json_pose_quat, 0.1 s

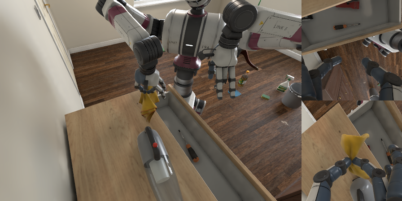R 498 -125 366, -23 -11 -97, -25 97 -5, 0, tips 0 -10 145, 23 78 145, 0 8 147, -23 77 145. L 435 135 444, 0 0 -100, -91 -42 0, 40, tips 0 30 145, 23 -101 131, 0 -28 146, -23 -101 131. Camera 962 45 826, -65 -21 -73, -31 95 0
{"right": {"position": [0.498, -0.125, 0.366], "rotation": [0.125, 0.122, -0.984, 0.042], "gripper": 0.000, "thumb": [0.000, -0.010, 0.145], "index": [0.023, 0.078, 0.145], "middle": [0.000, 0.008, 0.147], "ring": [-0.023, 0.077, 0.145]}, "left": {"position": [0.435, 0.135, 0.444], "rotation": [0.001, -0.841, 0.540, -0.002], "gripper": 0.040, "thumb": [0.000, 0.030, 0.145], "index": [0.023, -0.101, 0.131], "middle": [0.000, -0.028, 0.146], "ring": [-0.023, -0.101, 0.131]}}

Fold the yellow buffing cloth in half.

{"right": {"position": [0.502, -0.142, 0.358], "rotation": [0.128, 0.124, -0.984, 0.030], "thumb": [0.000, 0.019, 0.128], "middle": [0.000, -0.033, 0.117]}, "left": {"gripper": 0.041, "thumb": [0.000, 0.030, 0.144], "index": [0.023, -0.103, 0.129], "middle": [0.000, -0.029, 0.146], "ring": [-0.023, -0.103, 0.129]}}
